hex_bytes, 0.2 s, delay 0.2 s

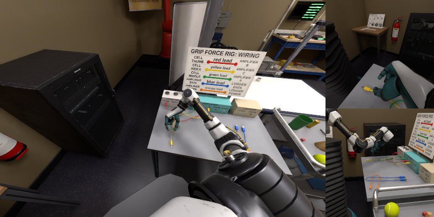R 61 559 376, 0 82 -57, -100 1 1, 13, tips 15 27 125, 15 67 125, 6 43 74, -10 40 66, -21 39 60. Base. Camera 650, 1 71 70, 100 -1 0

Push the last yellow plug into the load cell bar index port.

7F97C18037F18007F5DE08008008008008008008008008008008008008008008007F57F1800
